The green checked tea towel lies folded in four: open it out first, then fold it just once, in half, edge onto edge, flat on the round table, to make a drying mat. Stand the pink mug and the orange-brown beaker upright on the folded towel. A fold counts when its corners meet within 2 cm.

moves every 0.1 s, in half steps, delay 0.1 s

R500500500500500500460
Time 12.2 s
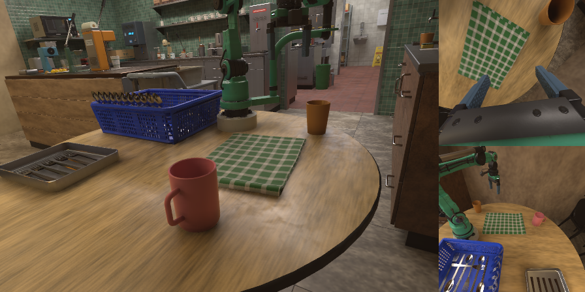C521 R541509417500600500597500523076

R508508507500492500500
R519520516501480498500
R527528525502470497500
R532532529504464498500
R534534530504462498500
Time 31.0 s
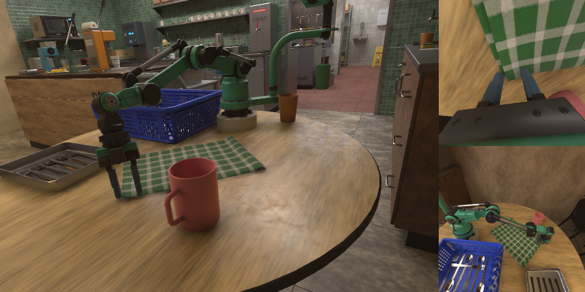C521 R448567369513596475595495531030

R511502502
R511502502
R510502503500500500490
R510502503500500500490
R506504501500500500494
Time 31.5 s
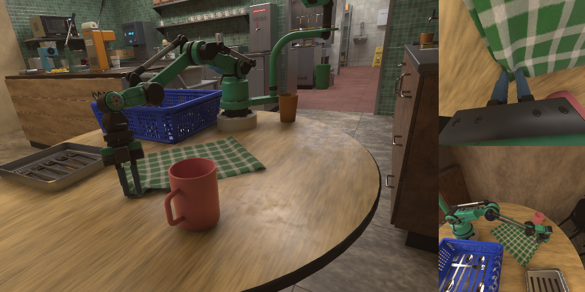C521 R450566369513596475595495531013

R504500500500500500494
R506482501
R511464502
R512454503500500500495
R510458503
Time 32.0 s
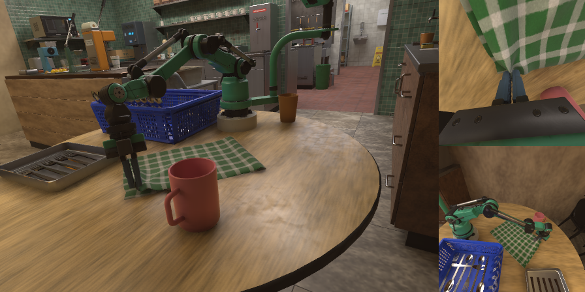C521 R452563370513596475595495531003

R505474503
R502490501
hold
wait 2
R510482503507500504500
R522462506516500508500
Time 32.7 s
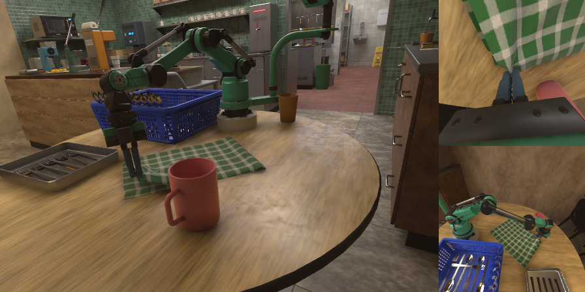C521 R453557370513596475595495531003

R534442509525502513500
R543430514528502515500
R551426517525500513500
R557426518520500510500
R565424520
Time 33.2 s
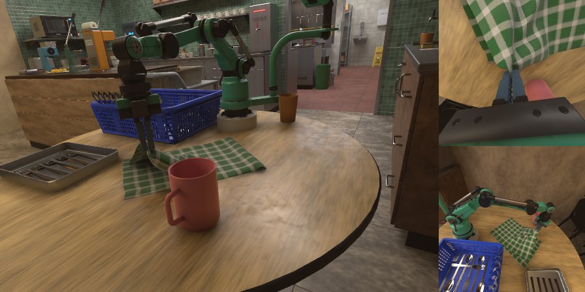C521 R463542373503600495595499530003

R571424522503500502500
R576426525
R578432526
R582438526
R587446527
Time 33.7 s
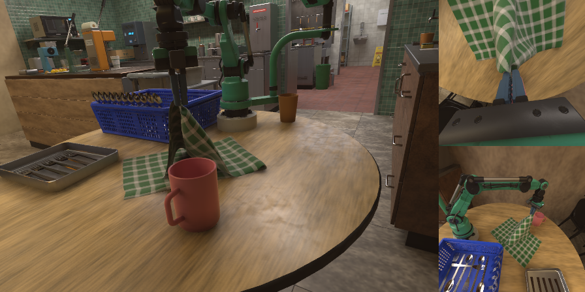C521 R482522379500600500595500530003

R595458529
R598468531
R600476532
R601480533
R604488532
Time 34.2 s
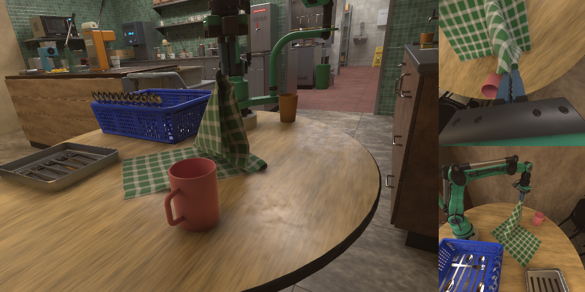C521 R506511387500600500595500530003

R603498531
R604508532
R601516533
R600524532
R598530531
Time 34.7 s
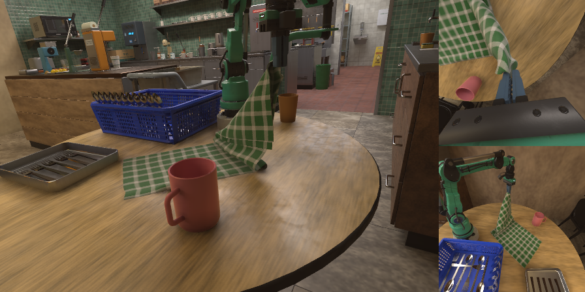C521 R531511395500600500595500530003

R599538529
R593546528
R588556528
R585564525
R579572524
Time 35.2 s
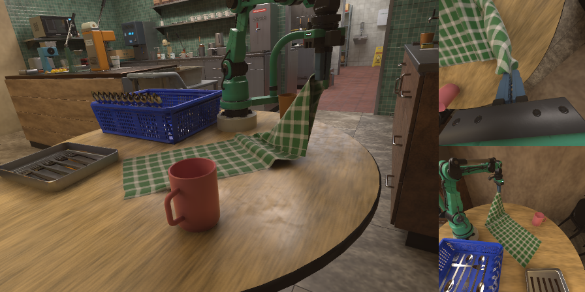C521 R558522404500600500596500530003

R571576522
R568578522
R567576521
R557568518
R546558513
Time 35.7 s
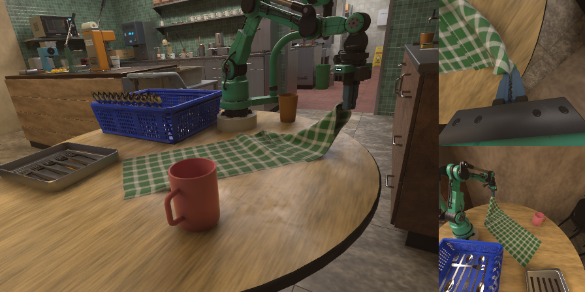C521 R578543410500600500595500530003

R537550513
R532544510
R532544510
R530544509
R527540509
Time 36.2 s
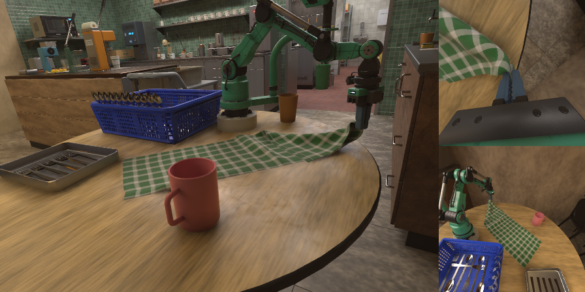C521 R588556413500600500595500530003

R521532508
R513520506
hold
hold
hold
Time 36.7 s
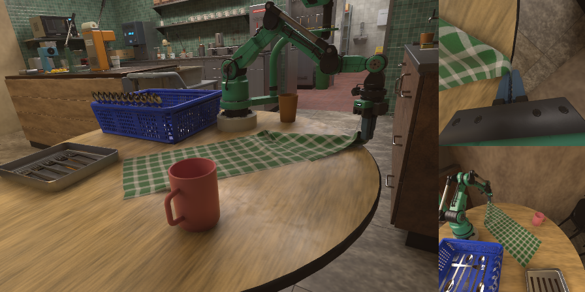C521 R592563415500600500595500530003

hold
hold
hold
R500500500500500500527
hold
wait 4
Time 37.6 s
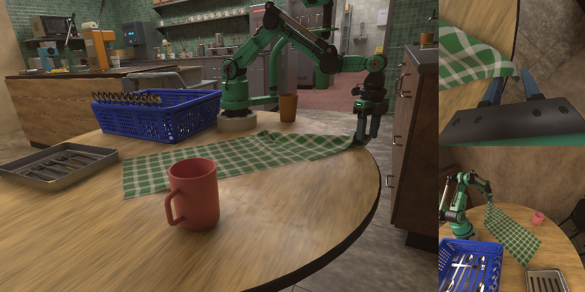C521 R592563415500600500595500530030

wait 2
R496478495
R489456491
R474438482498502499500
R455430470494504499506
R432444457489508498500
R416462449485510498500
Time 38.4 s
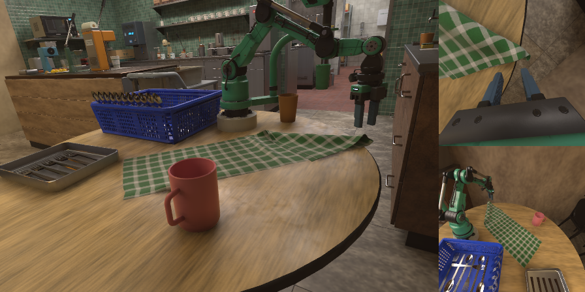C521 R587551411501600498596500528030

R409472445483510497500
R407472444483510497500
R409472445485510498500
R407472444485512498500
R406476443483512497500
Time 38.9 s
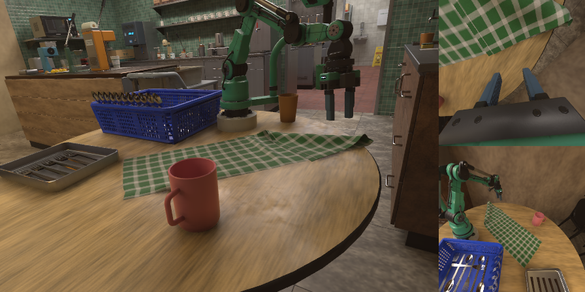C521 R564542397503599484598500519036

R408478443483510497500
R405480441482510499500
R408484440482512499500
R408490440481514500500
R407494437480516502500
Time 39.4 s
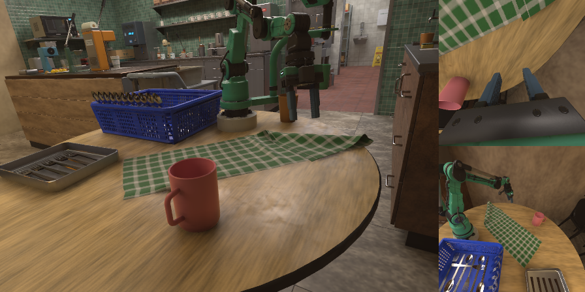C521 R541537383503596471599500510036

R406496434478518501500
R408498435478518501500
R406502434477518503500
R410504436477516503500
R412504437478516501500
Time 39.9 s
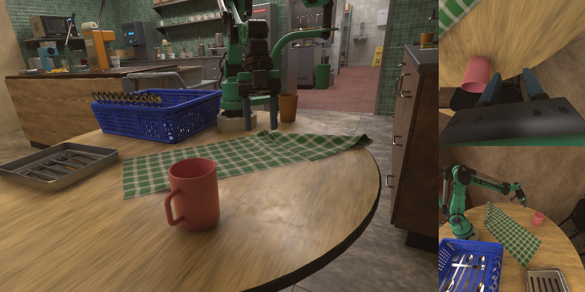C521 R514536364496588452600501494036

R417504441481516500500
R435504454486512501500
R455504466490508501500
R478502482495504501500
R492500493497502501500
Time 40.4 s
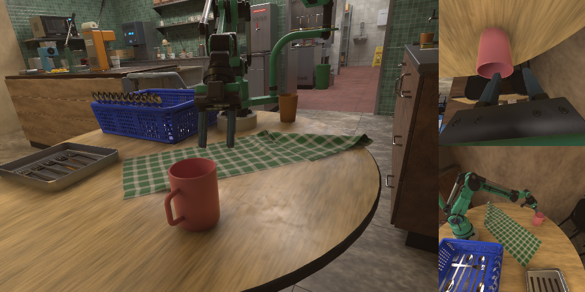C521 R495537351489580441598500482036

R500500500
hold
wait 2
R499514490
R497530482503500499500
R497540475
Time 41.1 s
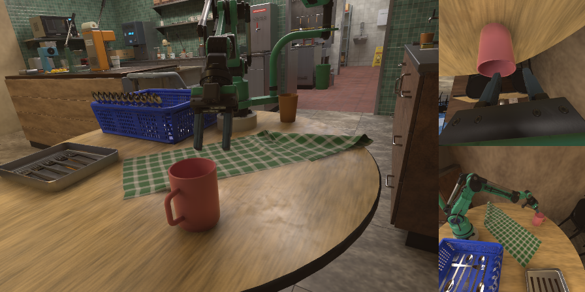C521 R494538350488579440598500481036

R495542474503500499500
R497538475503500499500
R496530479503500499500
R498518487
hold
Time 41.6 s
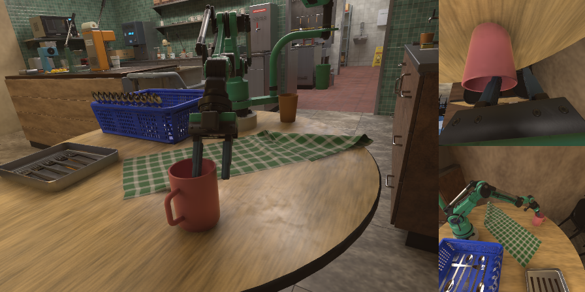C521 R493548343489581442598500481036

hold
R500500500500500500464
hold
hold
hold
hold
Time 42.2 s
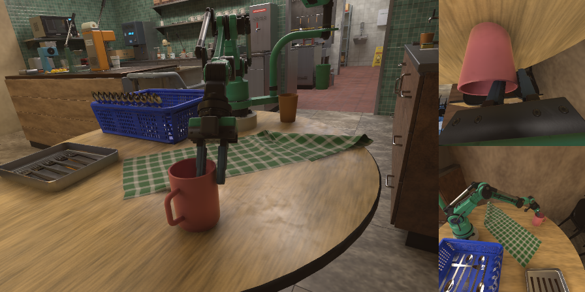C521 R493549343489581442598500481010

hold
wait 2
R490488501500502500500
R477476500501504498500
R451480501500508500500
R430492500500512500500
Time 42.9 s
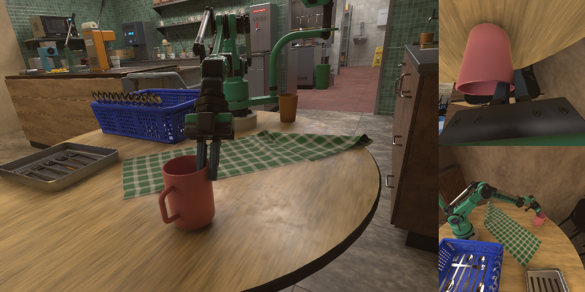C521 R491546343488581442598500480008

R421498499500514500500
R421500499500514500500
R418500500499514502500
R418500500499514502500
R419500503500516500500
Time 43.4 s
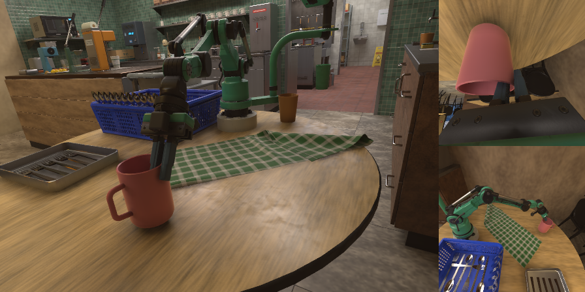C521 R471545343482581444595500469008

R419500507500516500500
R422498514502514501500
R420498520502516501500
R423500526500518500500
R423500531499518502500
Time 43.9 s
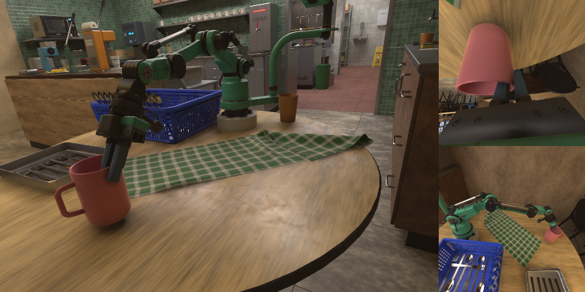C521 R450545345474581448590500456008

R427498536499516502500
R431498540500518500500
R432500543500518500500
R433500546500518500500
R441502539500514500500
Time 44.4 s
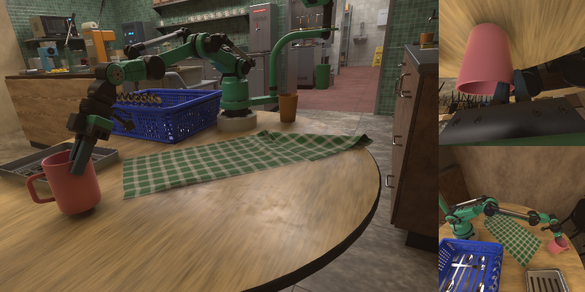C521 R431545355466581452582500442008

R456506530500512500500
R474512517
R489518507
R496514502
hold
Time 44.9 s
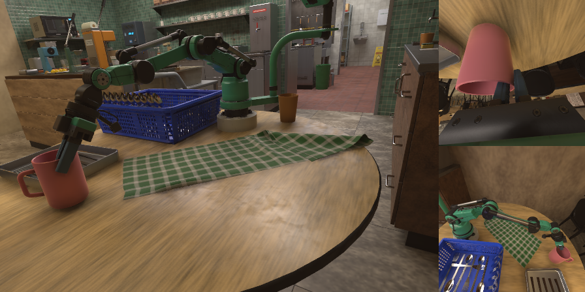C521 R421547361462581455576499435008

hold
R501502498500500500524
hold
hold
R500500500
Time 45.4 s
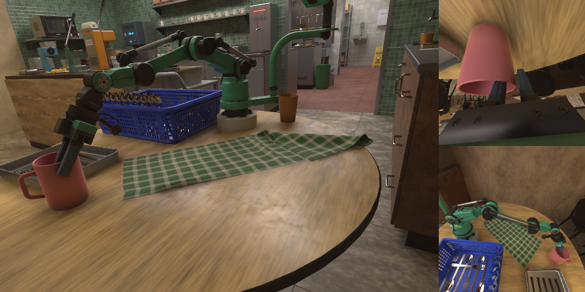C521 R421548361462581455576500435029

hold
hold
R508482510
R518464520
R528454531503500499500
R534458537505496499540
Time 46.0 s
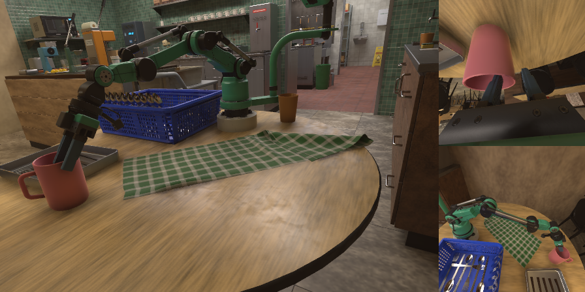C521 R423545363462581455576500435032

R539474540513488494540
R542496539521482489540
R544508540524478487540
R545512541527476486540
R546514544527476486528
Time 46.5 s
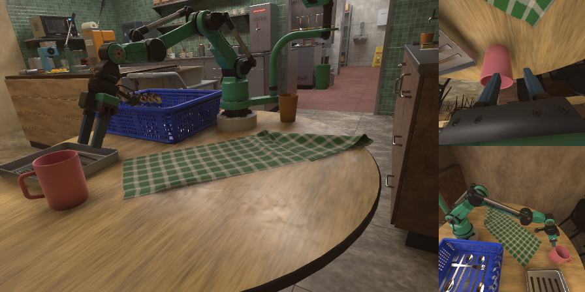C521 R432540373470587461582502443038

R546516544527476486500
R544518543527476486500
R545522541527478486500
R550530544523480488500
R556538547519482492500
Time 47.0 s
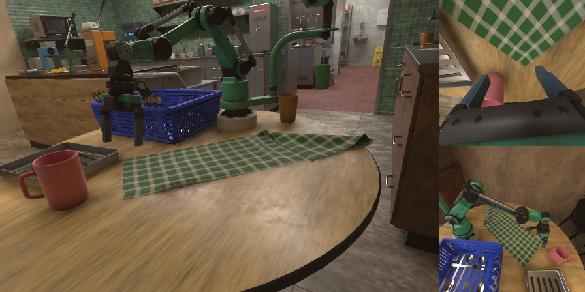C521 R445544385490598481594503465076

R560552552518482494500
R563562554519482492500
R557560548516484493500
R546552537513486494500
R529542522
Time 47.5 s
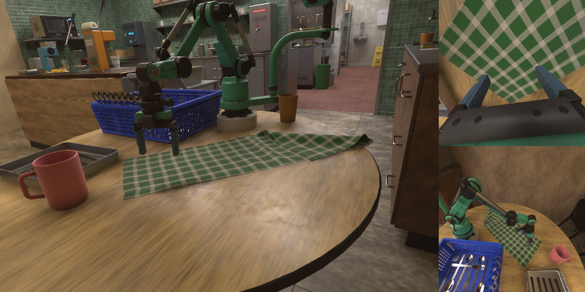C521 R460558398498600496598501481076

R514536511504496498500
R504530505
R502526501
R500516500
hold
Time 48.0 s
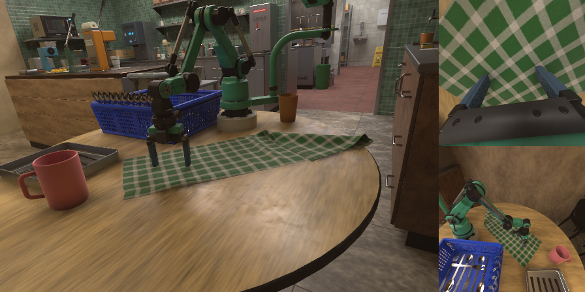C521 R464567402500600500599500485076

hold
hold
hold
R491504483500498500500
R486504466500494500500
R483504455500492500500
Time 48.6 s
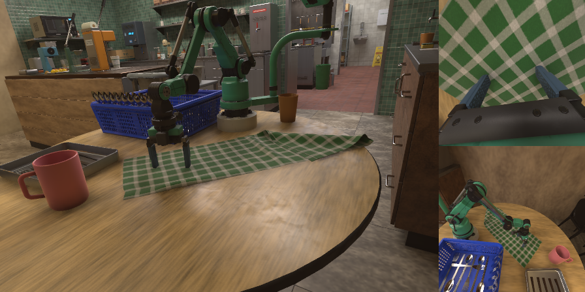C521 R464567400500600500599500485076

R485504451500492500500
R490504447500490500500
R493504446497490501500
R495504450497492501500
R497504458498494499500
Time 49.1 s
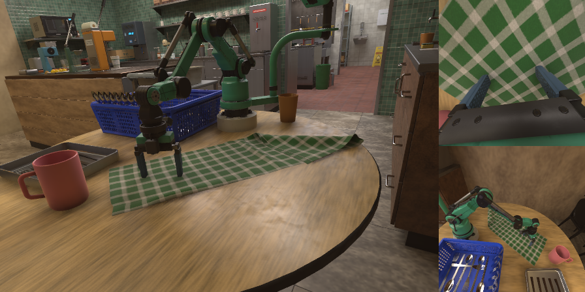C521 R460567388500600501600500493076

R499504474
hold
hold
hold
R504482500
R515462502500498500500
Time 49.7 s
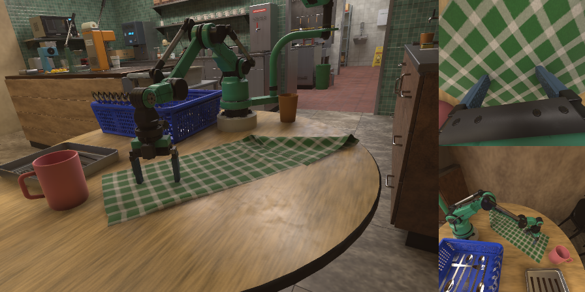C521 R460567383500600500600500496076

R547458507500496500500
R582468512500492500460
R602482517500484500460
R608494518500476500460
R610498519500474500500
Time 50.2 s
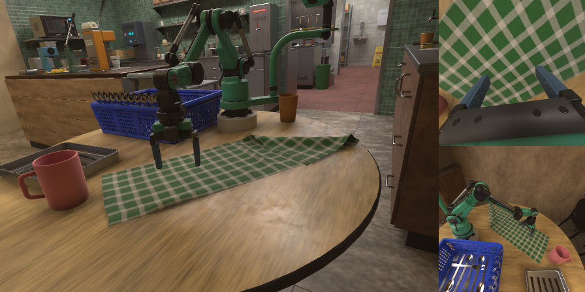C521 R475559385500600500600500503076

R612500519500474500462
R610500519501474498500
R612500519501472498500
R610500519500472500500
R610500519500474500500
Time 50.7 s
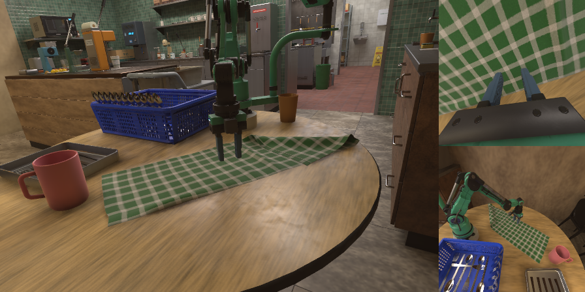C521 R504559390500600500596500526030

R611500518501474498500
R611500518501474498500
R608500518501474498500
R602500517500476500500
R579500512498480499500
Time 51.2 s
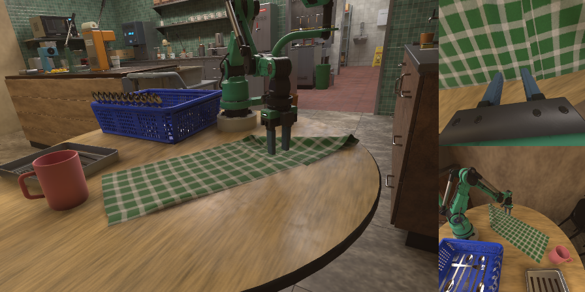C521 R533559395499600500587500549030

R556500508499486497500
R527500505
R511500502
R502500501500500500500
R500500500
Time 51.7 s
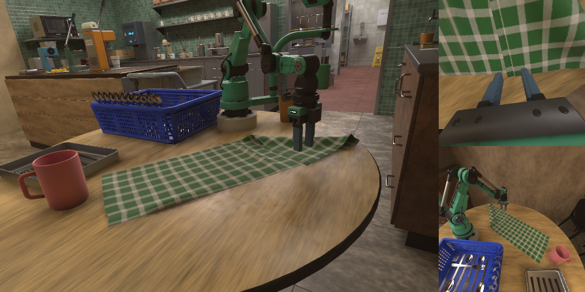C521 R546559397500600500582500558030

R500502500
R505512503500498500500
R512524507
R514528508500498500500
R512528507500498500500
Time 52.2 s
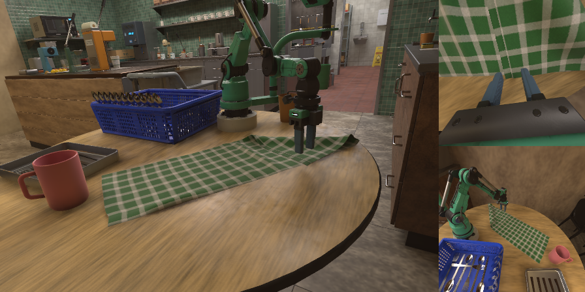C521 R547562398500600500581500558030

R507526504
R503520502500500500490
R503510502
R507504504500500500480
R509504505
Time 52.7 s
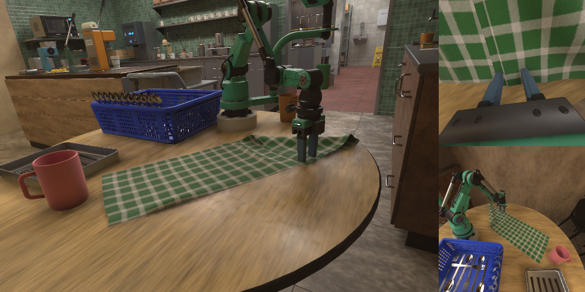C521 R549567399500600500581500559030

R508504507500500500490
R508504507500500500494
R509504505500500500494
R507504504500500500494
R503500502500500500490
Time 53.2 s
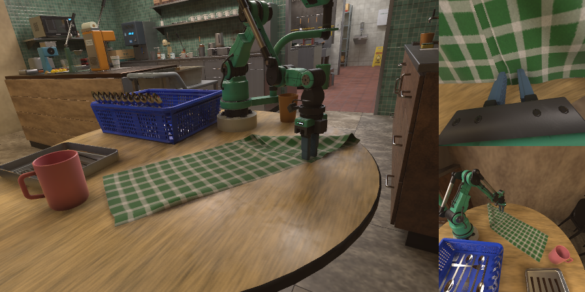C521 R551567400500600500581500559019

R504488505500500500493
R508474507
R510466506500500500495
R509468505
R504480505
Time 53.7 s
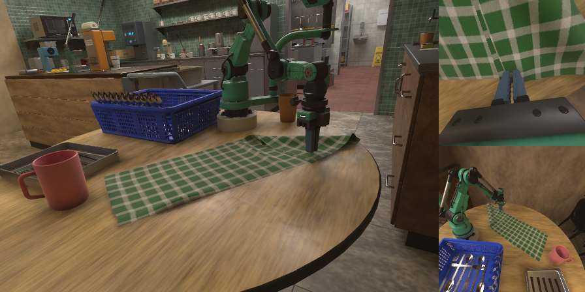C521 R552562402500600500581500559000

hold
hold
hold
R498496496500488500530
R495492492500478500500
R495494492500482500500
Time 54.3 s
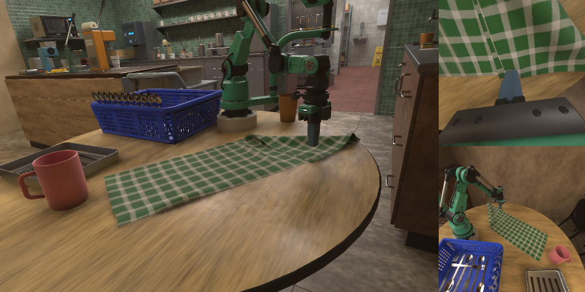C521 R553560402500600500580500559000

hold
hold
hold
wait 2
R498514499500502500500
R498526499
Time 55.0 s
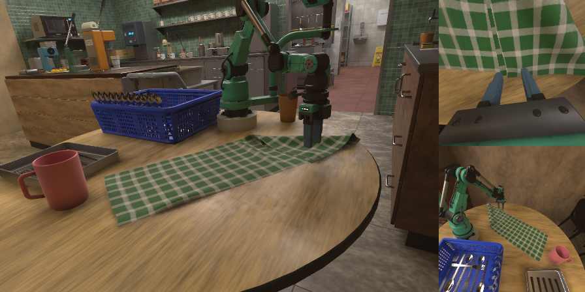C521 R552559401500600500574500567030

R498530499500502500500
R497528501500502500500
R497526501
R500520500500500500491
R502510501
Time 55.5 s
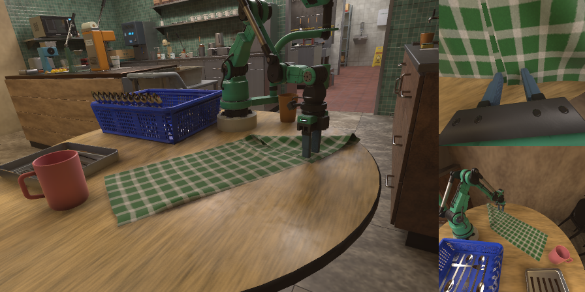C521 R552566401500600500575500566030

R503504502500500500490
R505504503
R507502504500500500490
R506504506500500500490
R508504507500500500492
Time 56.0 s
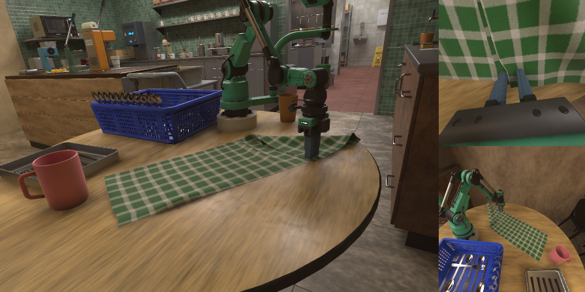C521 R552567401500600500575500566016

hold
R503504502500500500495
R502504501500500500495
hold
hold
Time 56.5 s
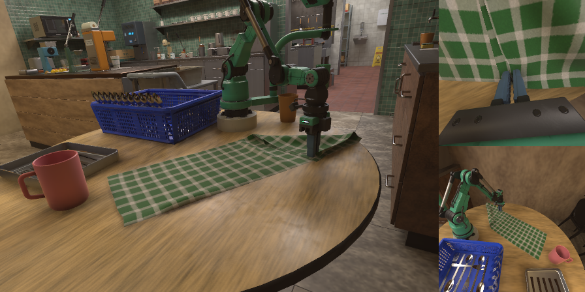C521 R553567402500600500575500566005

R503496502
R507482504
R509472508
R509466508
R506474506
R503486502
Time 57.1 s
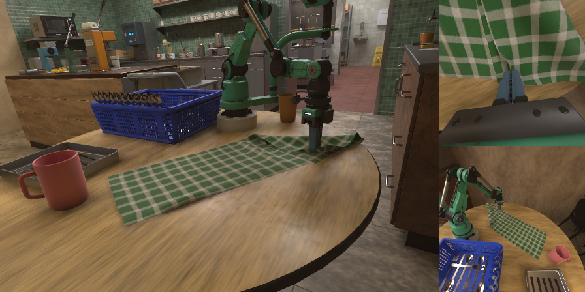C521 R555562404500600500575500566002

hold
R500500500
hold
hold
R503480511500492500500
R503458525500484500500
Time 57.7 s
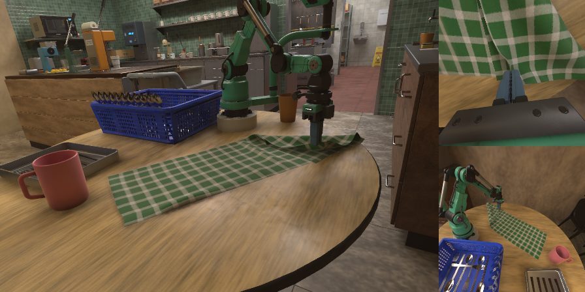C521 R555560404500600500575500566002

R506442541500476500500
R510434550500468500500
R512434558500464500500
R512440561502462501500
R510454557506462501500
